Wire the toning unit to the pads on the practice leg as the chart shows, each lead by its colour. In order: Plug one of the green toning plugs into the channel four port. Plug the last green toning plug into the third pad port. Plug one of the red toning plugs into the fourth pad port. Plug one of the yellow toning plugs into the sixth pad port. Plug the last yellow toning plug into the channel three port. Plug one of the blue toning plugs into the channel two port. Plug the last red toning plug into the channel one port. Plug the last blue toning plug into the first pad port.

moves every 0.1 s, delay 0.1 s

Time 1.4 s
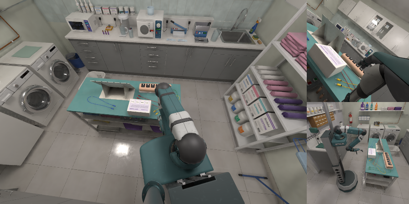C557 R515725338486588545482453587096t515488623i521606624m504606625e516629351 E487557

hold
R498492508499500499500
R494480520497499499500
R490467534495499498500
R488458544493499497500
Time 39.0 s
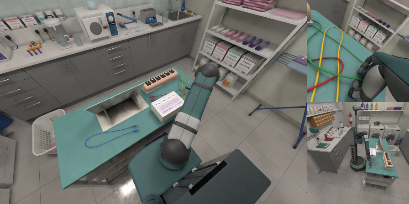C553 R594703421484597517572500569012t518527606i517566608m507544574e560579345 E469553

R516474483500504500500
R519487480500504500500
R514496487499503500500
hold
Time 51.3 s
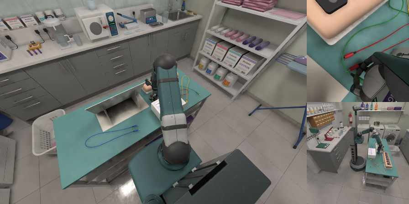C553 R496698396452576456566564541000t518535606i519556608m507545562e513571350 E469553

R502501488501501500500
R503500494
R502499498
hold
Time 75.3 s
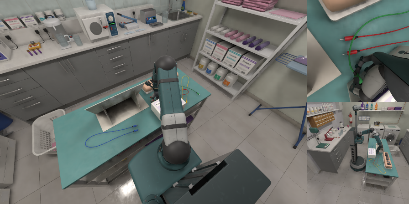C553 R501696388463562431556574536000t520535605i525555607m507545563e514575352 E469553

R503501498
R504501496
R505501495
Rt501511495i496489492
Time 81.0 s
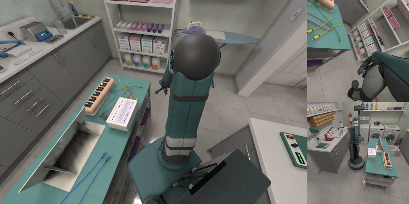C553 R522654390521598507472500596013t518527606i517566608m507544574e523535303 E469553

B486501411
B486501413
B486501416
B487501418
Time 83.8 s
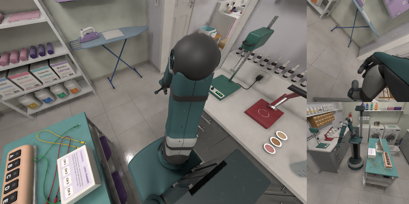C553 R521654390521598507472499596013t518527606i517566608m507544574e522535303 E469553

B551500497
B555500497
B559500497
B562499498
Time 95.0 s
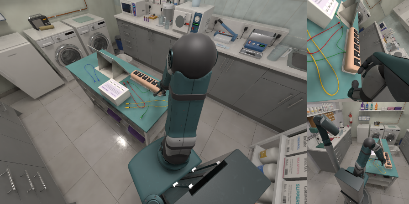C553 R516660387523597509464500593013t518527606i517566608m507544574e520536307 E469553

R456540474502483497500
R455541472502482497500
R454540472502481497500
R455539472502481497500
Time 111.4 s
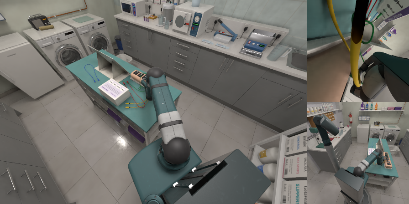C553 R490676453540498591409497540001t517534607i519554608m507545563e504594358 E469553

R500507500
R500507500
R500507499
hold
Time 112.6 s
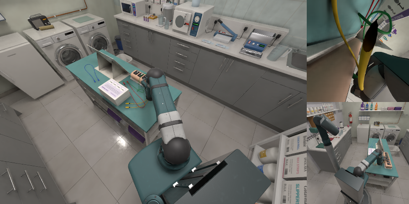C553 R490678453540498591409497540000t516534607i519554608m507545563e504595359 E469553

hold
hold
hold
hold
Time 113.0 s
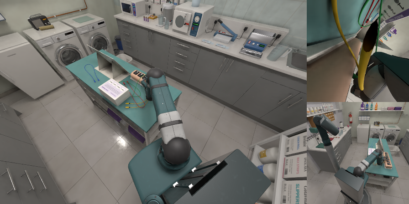C553 R490678453540498591409497540000t516534607i519554608m507545563e504595359 E469553

hold
R500503500t502506497i502492495
R500502500t500502499i500498499
R500501500t500498500i500501500
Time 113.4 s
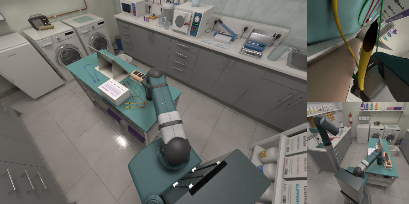C553 R490678453540498591409497540000t516534607i520554608m507545563e504595359 E469553

Rt500496500i499504500
Rt500494501i499509500m500500501
R500500500t500491501i498512500m500499505
Rt501497500m500499506
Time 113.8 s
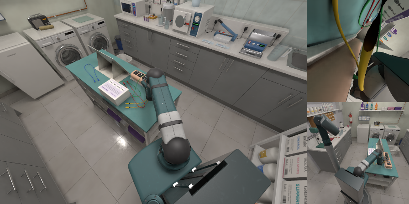C553 R490678453540498591409497540011t516527608i518563608m507544564e504595358 E469553

Rt501500499i499504500m499500506
R500500499m499500506
R497497488499499500500m500500505
R493493473498498501500
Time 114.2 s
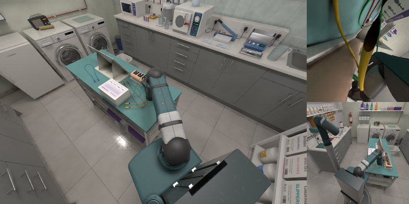C553 R490678453540498591409497540013t517527607i517567608m506544572e503594358 E469553

R494487458496497502500m500500502
R498482449492498504500
R501477446486498509500
R503475446480500514500
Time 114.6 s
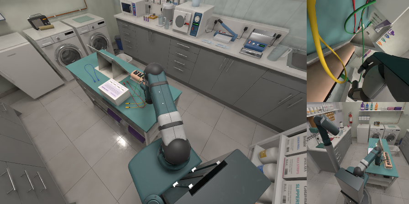C553 R488672432536512592407496537013t517527607i517567608m506544574e502577351 E469553

R503477449475502518500
R502481452471505521500
R501484456470508522500
R500488458469510521500
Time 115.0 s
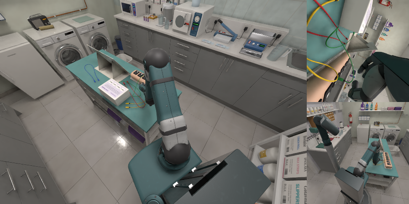C553 R488666414533549581411487544013t517527607i517567608m506544574e506554333 E469553

R496498461469512520500
R491509464468514519500
R487521469469515517500
R485530471470516515500
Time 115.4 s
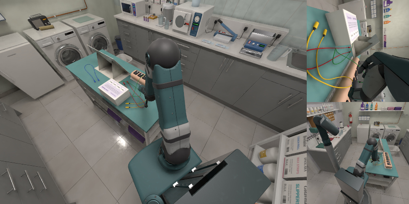C553 R485670395524588541427489567013t517527607i517567608m506544574e508545322 E469553

R487538478477513510500
R490543486485509506500
R493540493492504503500
R495532496496502501500
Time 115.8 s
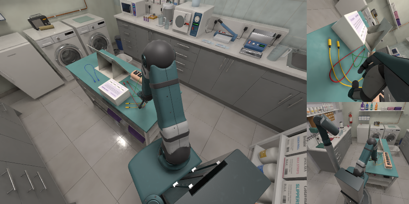C553 R481686388519597515438499578013t517527607i517567608m506544574e503552330 E469553

R497518498498501501500
hold
hold
hold
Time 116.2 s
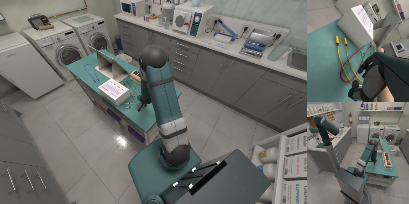C553 R480691387518597513439500579013t517527607i517567608m506544574e501555333 E469553

hold
hold
R500507498499504502500t501505500i501495500
R500514497497508505500
R500520496496511507500
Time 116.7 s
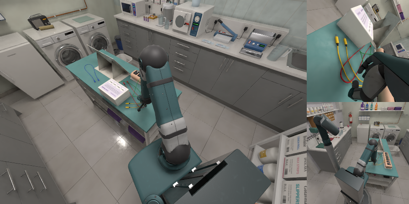C553 R480694386515598511443500582008t518530607i518563608m506544574e501557335 E469553

R500521495495511507500t500501499i500498499m500500499
R500520495496509506500t500501500i500499500m500500501
R500517497498505503500t500501498i501495498m500500499
R500513499499502501500t500501500i500499500m500500501
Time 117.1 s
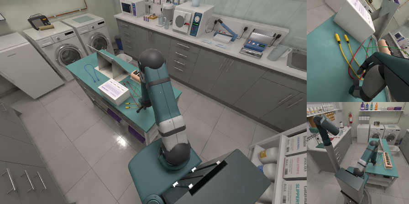C553 R479701385509600504453500588005t518532606i518562608m506543574e499563340 E469553

R499510500t500500501i500501500
R499508500t500499501i499502501
R500505500
R500503500
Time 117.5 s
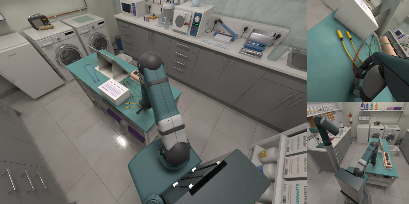C553 R479705384508600504454500589005t518532607i518561607m506543575e498566342 E469553

R501502500
R501502500500500500500i500501501
hold
hold
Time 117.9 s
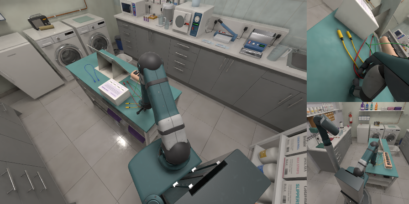C553 R479705385508600504454500589005t518532606i518561607m506543575e498566342 E469553

Rt500505500i500496501
R500501500
Ri500496501
R501501499t500502500i501495500
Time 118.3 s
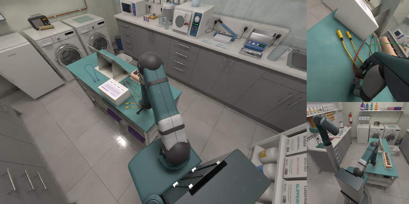C553 R479705385508600504454500589000t518536607i518558608m506543575e498566342 E469553

Ri501495500
Rt500502500i501495500
Rt500502500i500495500
Rt500504500i500495499
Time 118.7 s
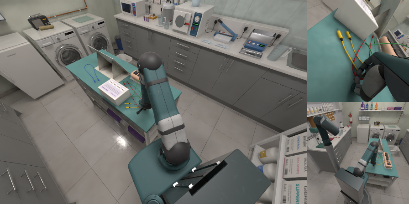C553 R479705385508600504454500589000t518538607i519553608m506543575e498566342 E469553

Rt500505499i500499499
Rt500501499i500499499
Rt500504497i501495497m500500499
Rt501508495i502491495m500500497
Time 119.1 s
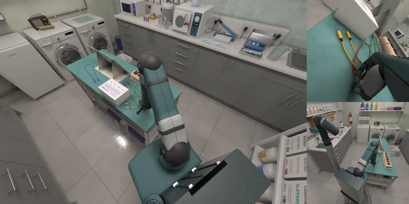C553 R479705385508600504454500589000t518539607i519554608m506543575e498566342 E469553

Rt501512493i502488493
Ri502488493m500500497
Rm500500497
Rt501511493m500500497
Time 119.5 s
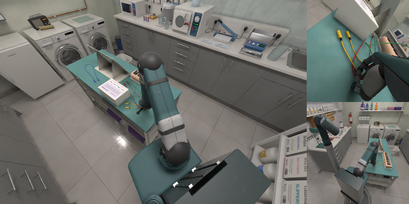C553 R479705385508600504454500589000t518539606i520552607m506544571e498566342 E469553

Rm500500497
Rm500500497
Rm500500497
R501500499m500500497
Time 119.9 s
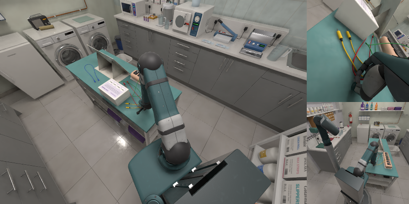C553 R479705385508600504454500589000t518539606i519552607m506544567e498566342 E469553

R501498499m500500497
R502495499
R502493500m500501498
hold
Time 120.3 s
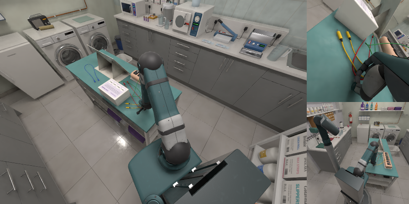C553 R480704384508600504454500589000t518539606i519552607m507544564e499564341 E469553

hold
R500500500
hold
hold
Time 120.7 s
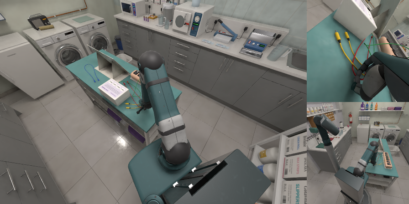C553 R480703384508600504454500589000t518539606i519552607m506545563e499564341 E469553

hold
R507500495498502500500
R514501490497504500500
R522501486496505499500
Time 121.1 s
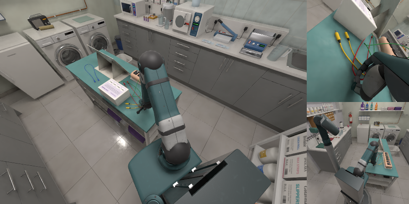C553 R482703382508600501456502590000t518539606i519552607m506545563e500563341 E469553

R526500484495506499500
R529500482494508499500
R530500481493509499500
R531500481493509499500
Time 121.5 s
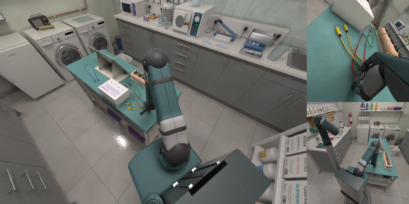C553 R493703375509599493466510593000t518539606i519552607m506545563e506561340 E469553

R532499481494510500500
R532499482494511500500
R532499483493512500500
R532499485493513500500
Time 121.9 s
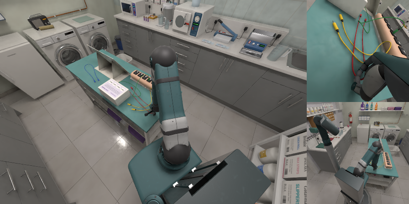C553 R504703368507598484478517596000t518539606i519552607m506545563e513558339 E469553

R532499487493513501500
R530500488494512501500
R528500488495511501500
R523500490496510500500
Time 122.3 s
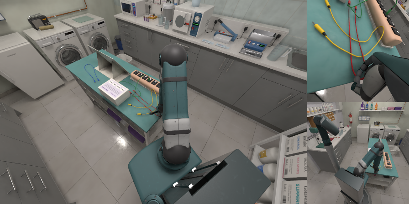C553 R516703361502597474495526596000t518539606i519552607m506545563e521556339 E469553

R518500492497508500500
R511500496498504500500
hold
R502500500
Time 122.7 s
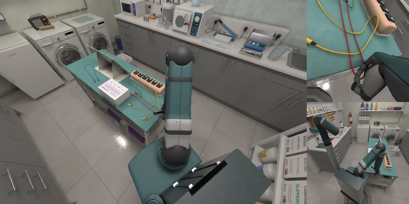C553 R521702359499596471504529596000t518539606i519552607m506545563e524556338 E469553

hold
hold
hold
hold
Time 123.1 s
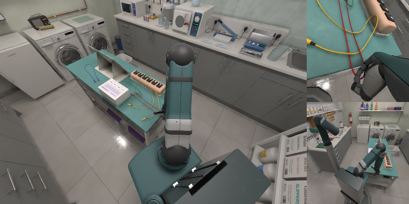C553 R522702359499596471504529596000t518539606i519552607m506545563e525556338 E469553

R497492502500499500500
R493484505500497500500
R489476508500496500500
R488473511500496500500
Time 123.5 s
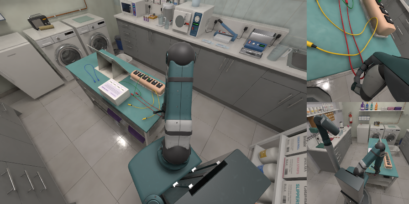C553 R519697360500596471500529596000t518539606i519552607m506545563e523551333 E469553

R487470513500495500500
R485469514500495500500
R484469514501496500500
R484470514501496500500
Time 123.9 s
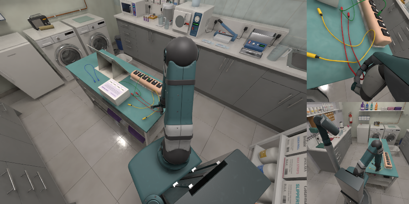C553 R515686365502596471495529596000t518539606i519552607m506545563e520543322 E469553

R485470514502496500500
R484469515502496500500
R484470514503496500500
R485470514503496500500
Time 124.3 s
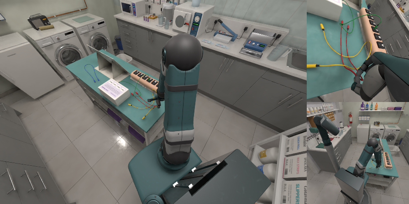C553 R509673371503597474489526596000t518539606i519552607m506545563e519538312 E469553

R484471514503496501500
R483471514504497501500
R482472514504497501500
R482471514503497501500
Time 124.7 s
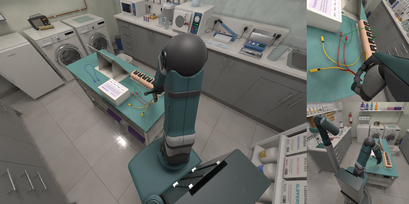C553 R503661377504598479484521596000t518539606i519552607m507545563e518536305 E469553

R484471514503497501500
R486471513503497501500
R488470511503498501500
R490469509503498501500
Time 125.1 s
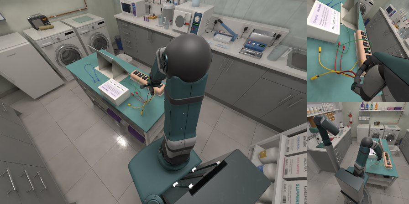C553 R497650383504599484479517596000t518539606i519552607m507545563e518534299 E469553

R492467508503498501500
R493466508
R494465507502499500500
R494464507502499501500
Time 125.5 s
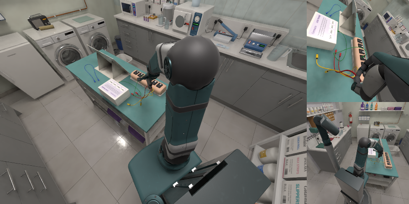C553 R493634387503599488477513597000t518539606i519552607m506545563e519532293 E469553

R494464505502499501500
R495463504502499501500
R497464503502499500500
R499465503502500500500
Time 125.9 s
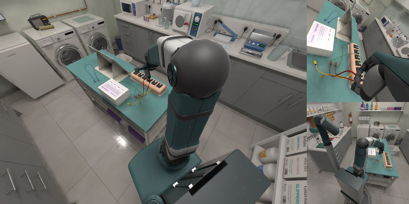C553 R491621389503600491476510597000t518539606i519552607m506545563e520532287 E469553

R498466503502500501500
R497465502502500501500
R497464501
R498465500502500500500
